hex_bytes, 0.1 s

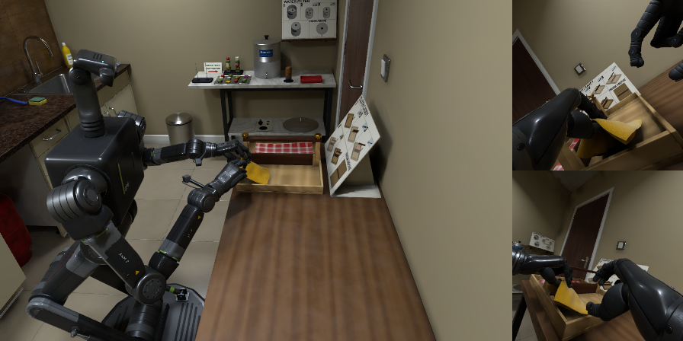R -99 710 1110, 33 53 78, 56 -78 29, 41, tips 15 19 125, 24 75 126, 6 75 125, -10 40 66, -21 39 59. L -69 741 1249, 76 65 -3, -65 76 3, 0, tips 14 -37 126, 25 -48 125, 7 -52 127, -10 -43 56, -22 -42 51. Base. Camera 833, -2 54 84, 100 4 0

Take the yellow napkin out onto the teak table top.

8467C98117CE7E17B593D8008008008008008008008008008008008008008008007F983B7D58158037FBFFF800800800800800800800800800800800800800800800800800800
